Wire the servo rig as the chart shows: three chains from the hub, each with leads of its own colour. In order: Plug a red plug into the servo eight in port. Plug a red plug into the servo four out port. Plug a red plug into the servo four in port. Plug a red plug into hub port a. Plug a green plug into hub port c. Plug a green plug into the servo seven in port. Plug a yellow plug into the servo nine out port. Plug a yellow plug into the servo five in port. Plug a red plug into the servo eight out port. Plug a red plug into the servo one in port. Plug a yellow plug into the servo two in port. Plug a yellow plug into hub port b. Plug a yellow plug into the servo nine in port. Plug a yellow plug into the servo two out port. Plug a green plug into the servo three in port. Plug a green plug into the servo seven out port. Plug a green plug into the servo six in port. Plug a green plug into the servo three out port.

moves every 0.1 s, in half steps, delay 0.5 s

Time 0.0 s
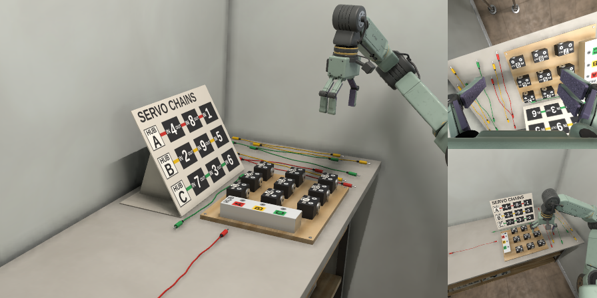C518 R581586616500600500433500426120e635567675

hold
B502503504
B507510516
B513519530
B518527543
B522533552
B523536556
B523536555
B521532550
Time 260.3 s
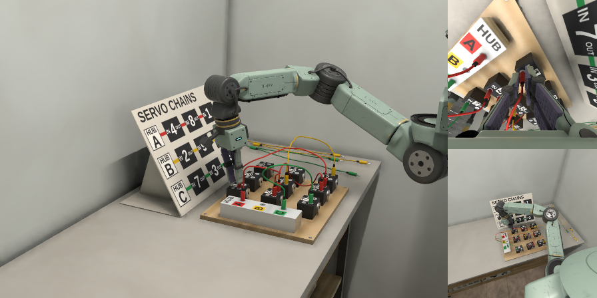C518 R512629594520598510450502587010e574572639

hold
hold
R503510501
R503500501
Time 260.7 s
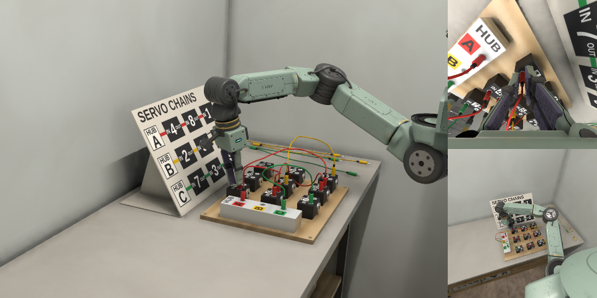C518 R512629594520597510450502587010e574573639

R503498501
hold
R503498501
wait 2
R503500501
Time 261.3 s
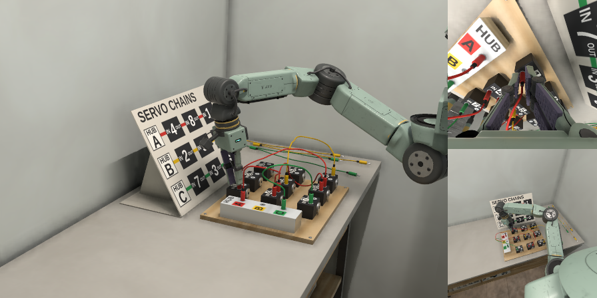C518 R512629594520597509450502587010e574573639

R503502501500500500517
hold
hold
hold
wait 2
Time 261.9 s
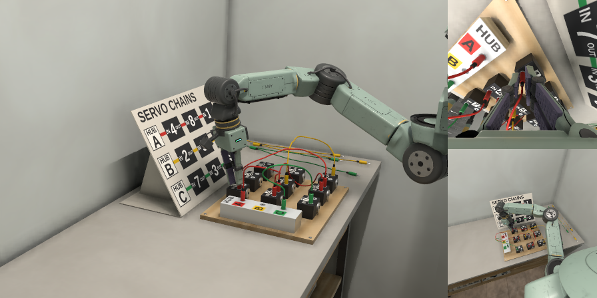C518 R512629594520598509450502587012e575572639

hold
hold
R500476500
R500454500
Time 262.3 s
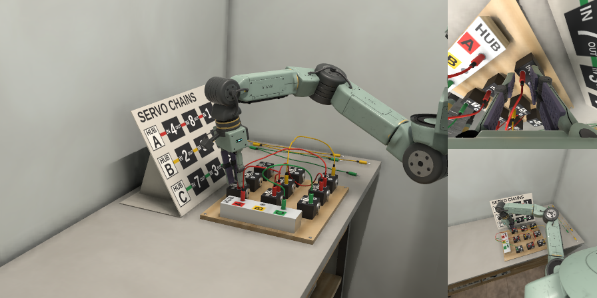C518 R512630594520598509450502587027e575573639

R500444500
R500450500
R503446503499498503500
R508442507497494508500
R510442513496492511500
R510446517496490511500
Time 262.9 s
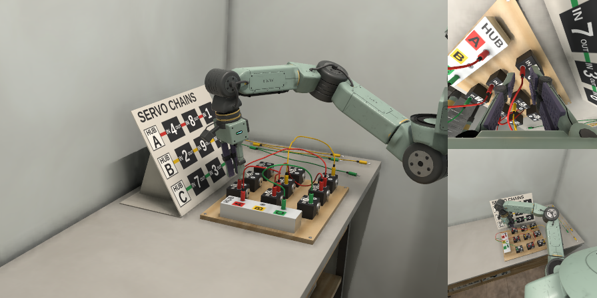C518 R512622594520598509450502587027e575569638

R516456521497484508500
R524462529496478506500
R534464540494474505500
R542466549493472503500
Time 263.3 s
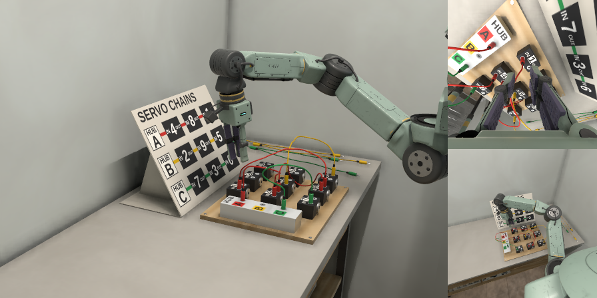C518 R513611596516598508448501585027e578565638

R554466559494470505500
R563470566494468505500
R567476568492466506500
R565484569491466504500
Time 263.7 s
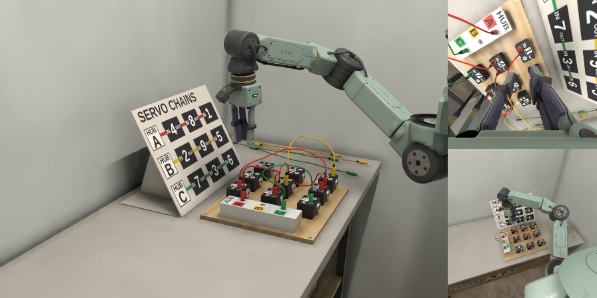C518 R517601601508599507436500577027e586562642

R566494571496468500500
R567502568499468498500
R570506567500466496500e580512525
R570508567500466496500e585504518
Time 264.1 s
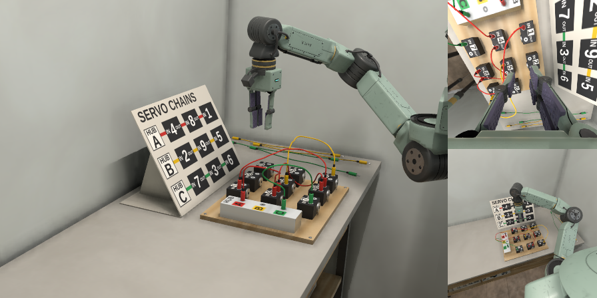C518 R531594616501600502418500557027e604564656

R577510572500466496500e594502514
R581514575500466496500e602502506
R584516574500466496500e603502499
R583516570500466496500e600502492
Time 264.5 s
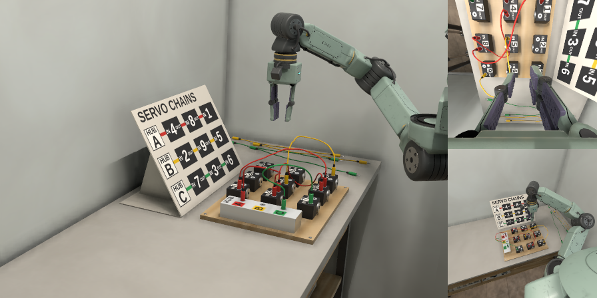C518 R544593629500600500408500538027e616570663

R579516567498466496500e594500485
R575518562498466496500e586502482
R574518561501468497500e580500477
R572520561501468497500e574502475
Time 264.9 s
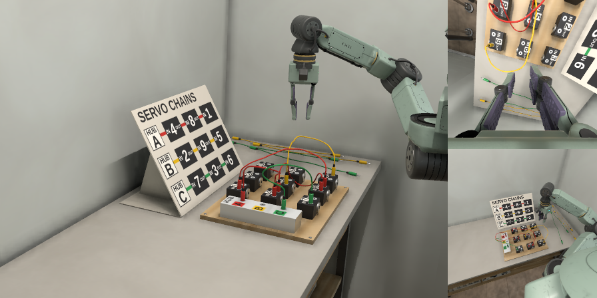C518 R562596645503600500401503513027e637571666

R572522561501468497500e568506475
R569522559501470497500e564502473
R572526555501470497500e564506471
R573530554501472497500e562506467
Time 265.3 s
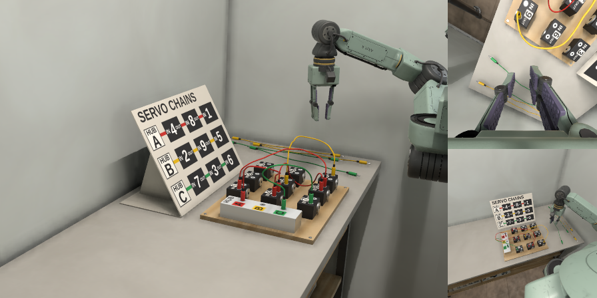C518 R579599659504600500401504487027e658572663

R571534553502474499500e557510467
R565536551502474499500
R559540548501474497500e541526483
R552540542501476497500e536506477
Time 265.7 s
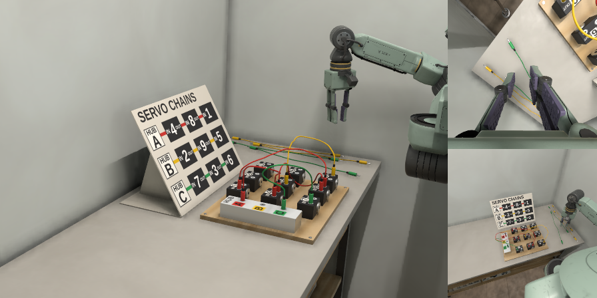C518 R594604672505600502407505465027e674573657

R544540535502478499500
R539540528500480500500e527524487
R531542523500480500500
R524540518502482499500
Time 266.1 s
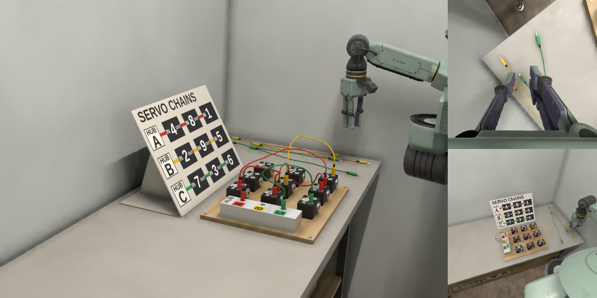C518 R610612684505600503416506447027e686577651

R515540513502484499500
R509544509502488499500
R504548505500494500500
R501548502500498500500
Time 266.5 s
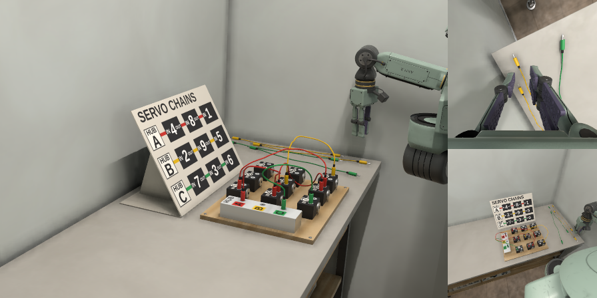C518 R619621691505600504426506433027e693580648

R501530502
hold
hold
hold
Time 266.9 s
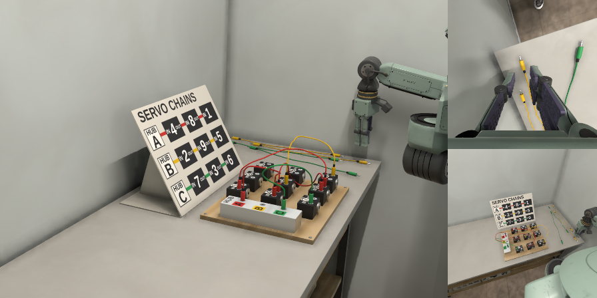C518 R622632693505600505433507426027e697588647

R501508502500498500500
R501516502500494500500
R501520502500492500500
R500522504501492502500
R500526504501494502500
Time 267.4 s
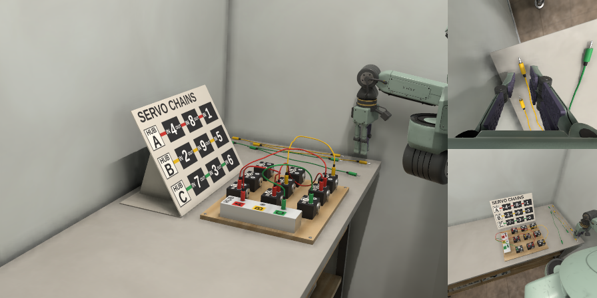C518 R622636694505600505433507426027e697590647

R502528504500496500500
R503524501
R503518501
R500510500
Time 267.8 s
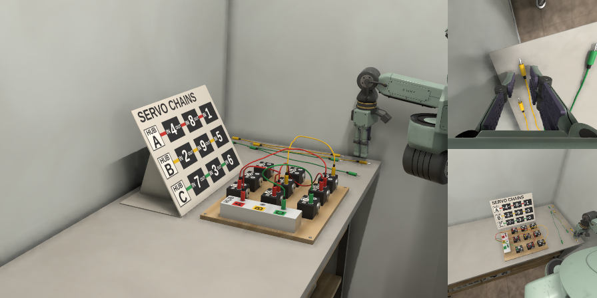C518 R622639694505600505437507423027e698593647

hold
hold
hold
hold
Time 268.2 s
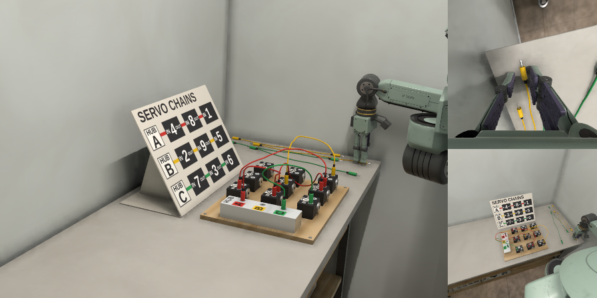C518 R623645695504600506439507421027e698596647

R498500501500500500481
hold
hold
hold
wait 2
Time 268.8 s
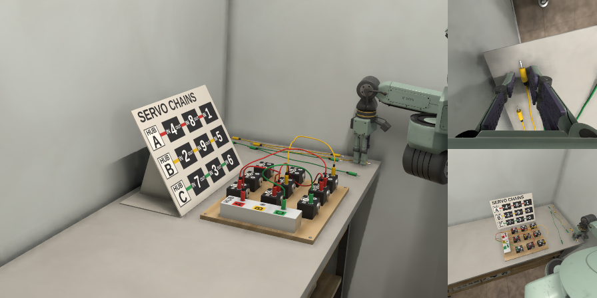C518 R623645695504600506439507421027e698596648

hold
R500500500500500500497
hold
hold
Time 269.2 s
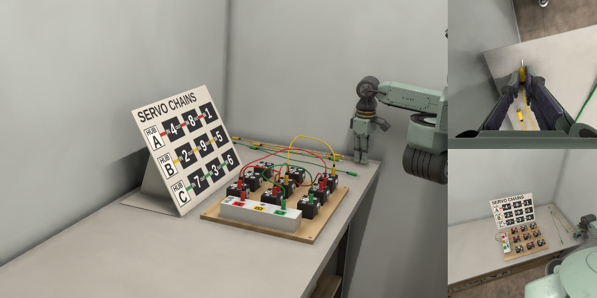C518 R622645695504600506439507421010e698596648

hold
hold
R499482498
R497466497500502500500
R494462496500504500500
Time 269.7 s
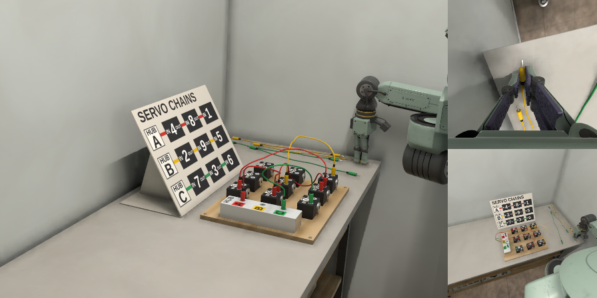C518 R622645695504600506439507421010e698596648

R492466497500506500500
R489468494498510501500
R485470491498514501500
R475470483498518501500
R465470476498520501500
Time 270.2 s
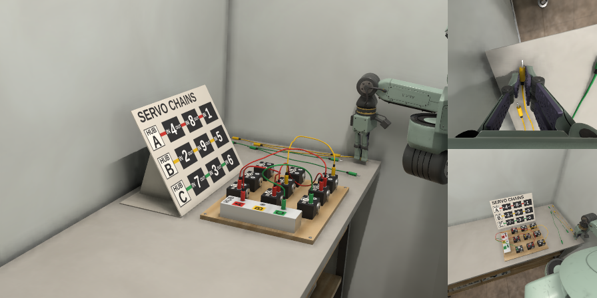C518 R622642695504600506438507422010e698594648

R458470471498522501500
R449472466499524503500
R444480464499524503500
R440488466499526503500
